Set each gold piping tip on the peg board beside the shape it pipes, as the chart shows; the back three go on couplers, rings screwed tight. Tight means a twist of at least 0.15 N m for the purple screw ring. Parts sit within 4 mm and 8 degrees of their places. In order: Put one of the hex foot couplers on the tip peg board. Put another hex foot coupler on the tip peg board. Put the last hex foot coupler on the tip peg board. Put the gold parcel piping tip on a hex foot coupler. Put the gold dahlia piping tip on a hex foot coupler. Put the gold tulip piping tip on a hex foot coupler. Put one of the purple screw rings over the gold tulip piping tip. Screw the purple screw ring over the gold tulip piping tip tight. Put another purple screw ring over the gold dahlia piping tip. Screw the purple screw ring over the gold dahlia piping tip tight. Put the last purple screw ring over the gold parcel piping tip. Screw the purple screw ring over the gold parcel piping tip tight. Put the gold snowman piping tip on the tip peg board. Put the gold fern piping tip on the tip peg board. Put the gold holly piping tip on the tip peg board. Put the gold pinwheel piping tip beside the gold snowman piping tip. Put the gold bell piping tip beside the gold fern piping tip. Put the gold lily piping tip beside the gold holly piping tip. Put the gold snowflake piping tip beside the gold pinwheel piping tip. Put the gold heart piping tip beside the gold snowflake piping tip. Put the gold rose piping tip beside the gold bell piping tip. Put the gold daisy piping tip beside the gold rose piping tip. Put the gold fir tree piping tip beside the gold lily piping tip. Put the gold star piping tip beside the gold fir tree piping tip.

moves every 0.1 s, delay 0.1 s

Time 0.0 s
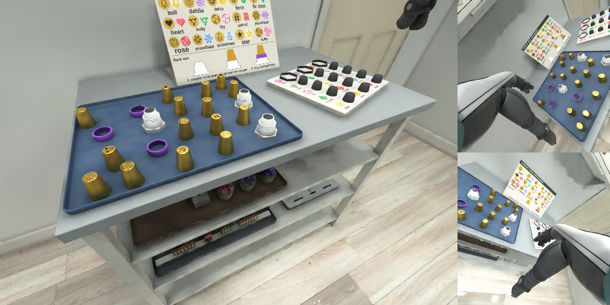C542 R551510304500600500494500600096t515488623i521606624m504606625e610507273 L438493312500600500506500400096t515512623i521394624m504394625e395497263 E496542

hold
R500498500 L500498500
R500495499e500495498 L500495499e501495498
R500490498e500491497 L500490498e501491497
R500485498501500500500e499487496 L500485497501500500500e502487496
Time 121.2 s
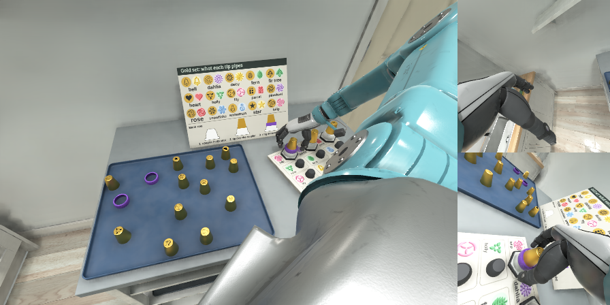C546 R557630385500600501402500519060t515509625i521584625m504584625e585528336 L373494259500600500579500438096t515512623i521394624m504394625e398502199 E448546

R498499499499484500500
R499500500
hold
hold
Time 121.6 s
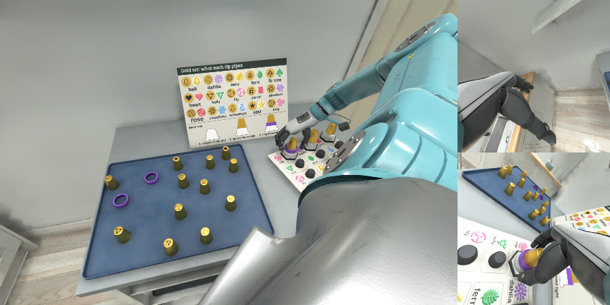C546 R557630385500600500400500499060t515509625i521584625m504584625e583534338 L373494259500600500579500438096t515512623i521394624m504394625e398502199 E448546

hold
Rt500505500i500495500m500495500
hold
Ri500495500m500495500
Rt500504500i500495500m500495500
Rt500504500i500495500m500495500
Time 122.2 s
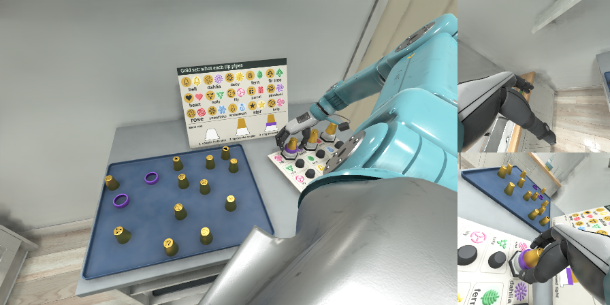C546 R557630385500600500400500499050t515514625i521579626m504579625e583533338 L373494259500600500579500438096t515512623i521394624m504394625e398502199 E448546

Rt500504500i500495500m500495500
Rt500504500i500495500m500495500
Rt500504500i500495500m500495500
Rt500499500i500494500m500495500
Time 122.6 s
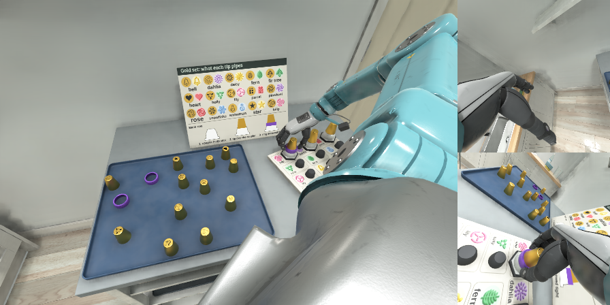C546 R557630385500600500400500499042t515517625i521574626m504574625e583533338 L373494259500600500579500438096t515512623i521394624m504394625e398502199 E448546

Rt500504499i500498499m500500499
Rt501508499i499496499m500500499
Rt501513498i499495499m500499499
hold
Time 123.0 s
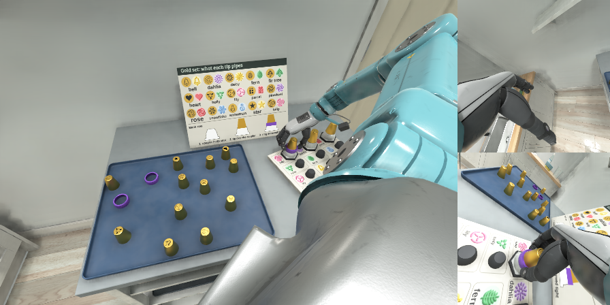C546 R557630385500600500400500499040t515518624i521573625m504573625e583533338 L373494259500600500579500438096t515512623i521394624m504394625e398502199 E448546

Ri500492498m500496499
hold
Rm500495499
Ri500493499
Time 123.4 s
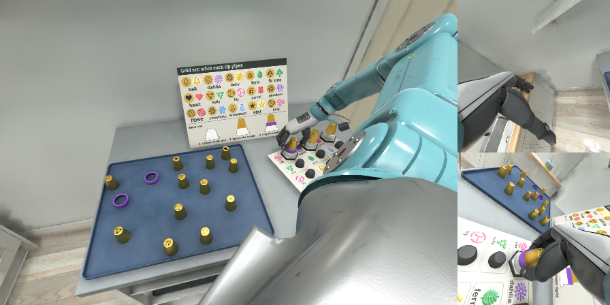C546 R557630385500600500400500499039t515518624i521572625m504573625e583533338 L373494259500600500579500438096t515512623i521394624m504394625e398502199 E448546

hold
R500500500500504500500
R500500499500508500500
R500500500500513500500
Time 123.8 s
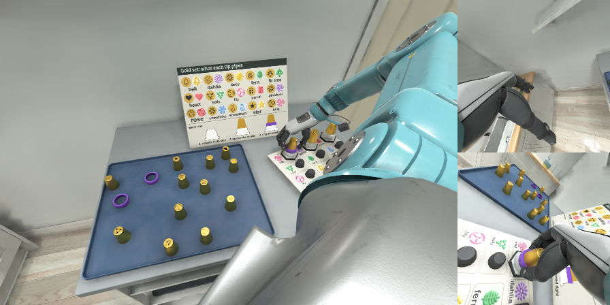C546 R557630385500600500400500503039t515518624i522572625m504572625e583533338 L373494259500600500579500438096t515512623i521394624m504394625e398502199 E448546

R500500500500517500500
R500500500500519500500
R500500500500519500500
R500500500500519500500
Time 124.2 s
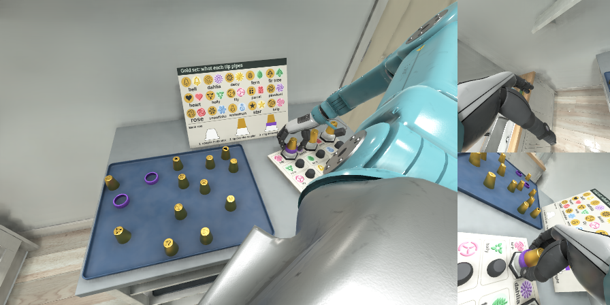C546 R556630385500600500405500531039t515518624i522572625m504572625e585528336 L373494259500600500579500438096t515512623i521394624m504394625e398502199 E448546

R500500500500518500500
R500500500500518499500
R499500500500519499500
R499500500500519500500
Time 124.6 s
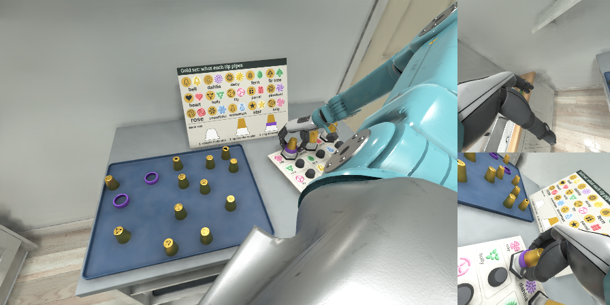C546 R556630385500600500415501553039t515518624i522572625m504572625e586525334 L373494259500600500579500438096t515512623i521394624m504394625e398502199 E448546

R500500500501519500500
R500500500501519500500
R500500500500518500500
R500500500500518500500
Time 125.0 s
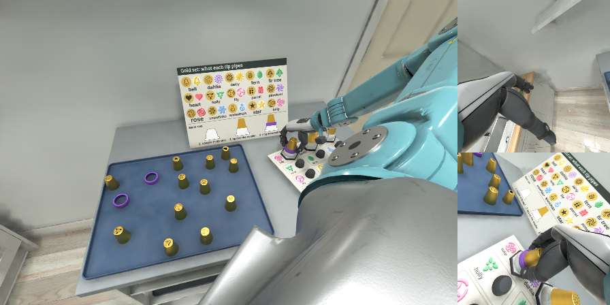C546 R556630385500600500436500577039t515518624i522572625m504572625e591525329 L373494259500600500579500438096t515512623i521394624m504394625e398502199 E448546

R500500500500519500500
R500500499500519500500e517517483
R500500499500518500500
R500500500500519500500
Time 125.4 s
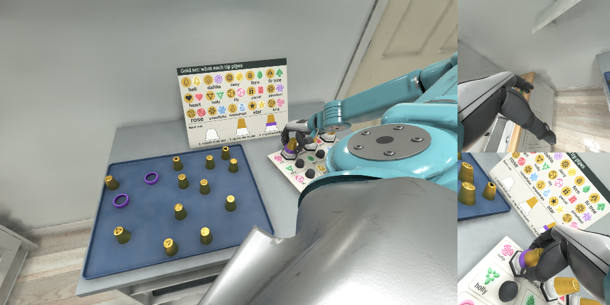C546 R556630385500600500456500590039t514519624i522572625m504573625e597531323 L373494259500600500579500438096t515512623i521394624m504394625e398502199 E448546

R500500500500519500500
R500500500500519500500
R500500500500519500500e503512496
R500500500500519500500
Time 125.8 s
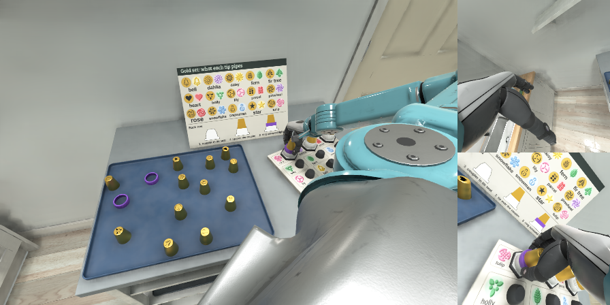C546 R556630385500600500486500599039t514519624i522572625m504573625e600537319 L373494259500600500579500438096t515512623i521394624m504394625e398502199 E448546

R500500500500518500500
R500500500500518500500
R500500500500519500500
R500500500500519500500
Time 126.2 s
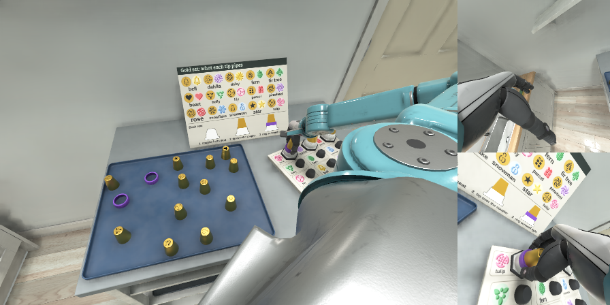C546 R557630385500600500510500600039t515519624i522572625m504573625e600539320 L373494259500600500579500438096t515512623i521394624m504394625e398502199 E448546

R500500501500519500500
R500500500500519500500
R500500500500519500500t502511498i499493498
R500501500500519499500
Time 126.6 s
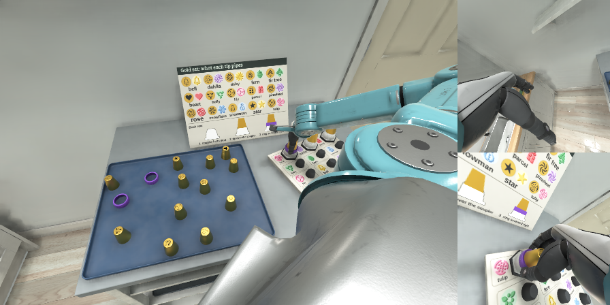C546 R557630385500600500540500591039t515519624i522572625m504573625e596541325 L373494259500600500579500438096t515512623i521394624m504394625e398502199 E448546

R500501500500519500500
R500500501500519500500
R500500501500519500500
R500500500500518500500
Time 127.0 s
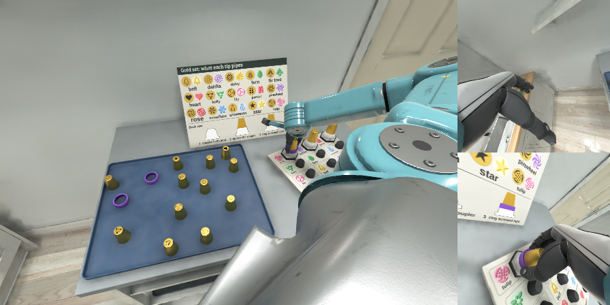C546 R557630385500600500562500579038t515519624i521572625m504573625e593542329 L373494259500600500579500438096t515512623i521394624m504394625e398502199 E448546

R500500500500518500500
R500500500500519500500
R500500500500519500500
R499499500499519500500
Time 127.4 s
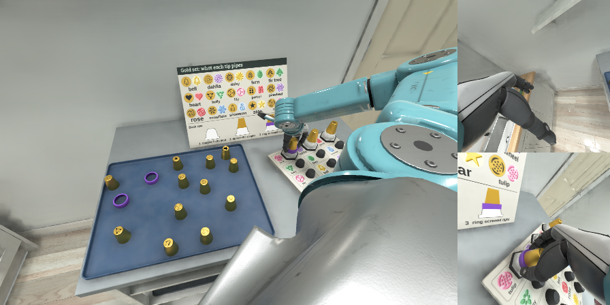C546 R557630385500600500583500556038t515519624i521572625m504572625e587543335 L373494259500600500579500438096t515512623i521394624m504394625e398502199 E448546

R499499500499519500500
R499500500500518500500
R499500500500518500500
R500500500500519500500
